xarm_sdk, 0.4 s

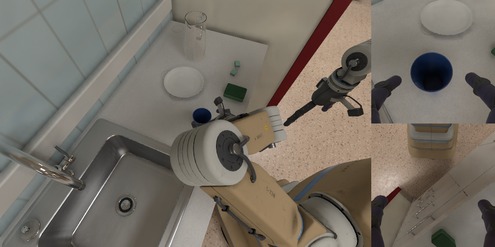R 283 19 1117, 0 0 -100, 0 100 0, 126, tips 0 -74 146, 0 74 147. L 439 292 1034, 70 10 -71, 14 -99 0, 92, tips 0 54 146, 0 -54 146. Camera 124 495 1636, 46 -17 -87, -37 -93 -1
right.set_servo_cartesian([283.5, 19.0, 1116.7, -179.9, -0.1, 180.0])
right.set_gripper_position(850)
right.move_thumb(0.0, -74.4, 146.1)
right.move_index(0.0, 73.6, 146.7)
left.set_servo_cartesian([438.9, 291.9, 1034.0, -180.0, -45.0, 7.8])
left.set_gripper_position(618)
left.move_thumb(0.0, 54.5, 145.8)
left.move_index(0.0, -53.9, 146.5)

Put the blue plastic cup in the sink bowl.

right.set_servo_cartesian([283.4, 19.1, 1116.7, -179.9, -0.1, 180.0])
left.set_servo_cartesian([452.7, 295.7, 1006.2, -180.0, -45.1, 7.8])
left.set_gripper_position(526)
left.move_thumb(0.0, 50.8, 145.9)
left.move_index(0.0, -47.4, 146.6)
